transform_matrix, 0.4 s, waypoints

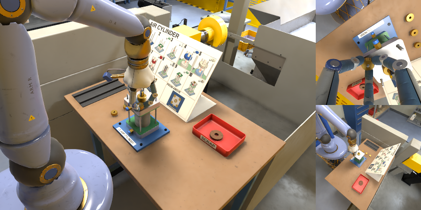R 394 31 162, 0 0 -100, 92 39 0, 19, tips 0 -18 145, 14 8 144, -15 10 145. Base. Camera 1 -407 646, 57 52 -64, 69 -72 3
matrix: -0.388 0.922 0.000 0.394 0.922 0.388 -0.001 0.031 -0.001 0.000 -1.000 0.162; gripper: 0.019; thumb: 0.000 -0.018 0.145; index: 0.014 0.008 0.144; middle: -0.015 0.010 0.145
base: 0.000 0.000 0.000

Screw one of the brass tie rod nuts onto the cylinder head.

matrix: -0.153 0.988 0.000 0.394 0.988 0.153 -0.002 0.031 -0.002 0.000 -1.000 0.162; gripper: 0.005; thumb: 0.000 -0.010 0.141; index: 0.004 0.003 0.139; middle: -0.005 0.004 0.139
